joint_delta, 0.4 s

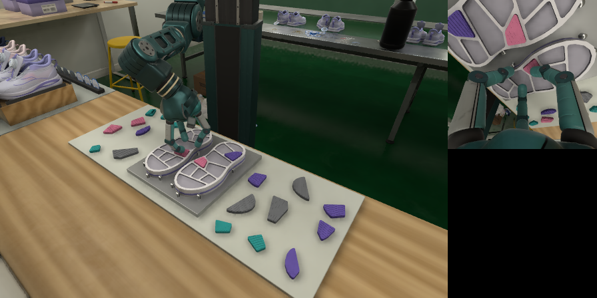R joints -7 36 57 43 -102 88, 523 135 885, -10 2 -99, 28 -96 -5, 34, tips 0 -25 152, 21 12 152, -22 13 153. Torso joints 756. Base. Camera 1033 469 1300, -74 -33 -59, -40 92 -1

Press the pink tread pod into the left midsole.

R503496529504476517506t500496501i505503502m497501500 B500500500
